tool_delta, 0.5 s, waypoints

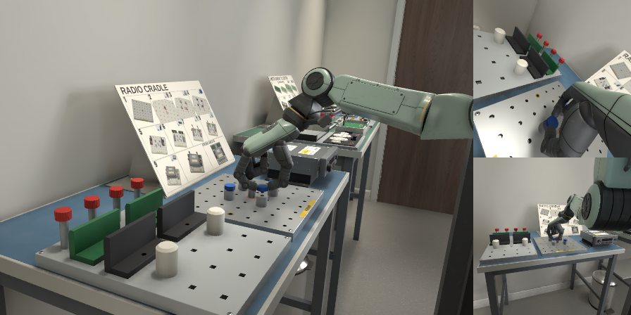R 70 281 822, 3 100 0, -100 3 -2, 10, tips 23 35 129, 24 75 130, 8 54 75, -13 51 68. Base. Camera 1157, 1 24 97, 100 -5 0

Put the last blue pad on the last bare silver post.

R499500511500500500490t500503499i501496498m500500500r500500500 B500500500
